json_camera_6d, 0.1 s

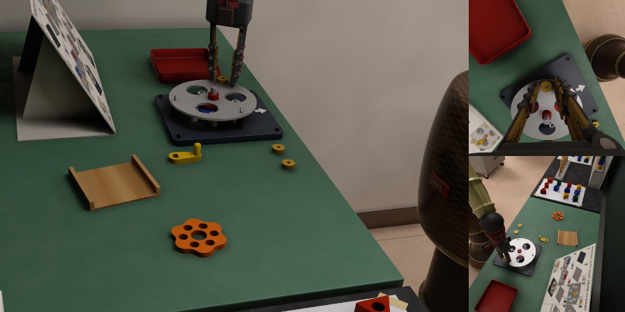R -23 -185 1515, -9 85 51, 97 18 -13, 34. Camera 693, 9 -86 -51
{"arm": {"position": [-0.023, -0.185, 1.515], "rotation": [0.205, -0.487, 0.849, 0.975, 0.179, -0.133], "gripper": 0.034}}

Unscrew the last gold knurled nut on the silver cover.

{"arm": {"position": [-0.023, -0.185, 1.514], "rotation": [0.645, -0.340, 0.684, 0.759, 0.390, -0.521], "gripper": 0.034}}
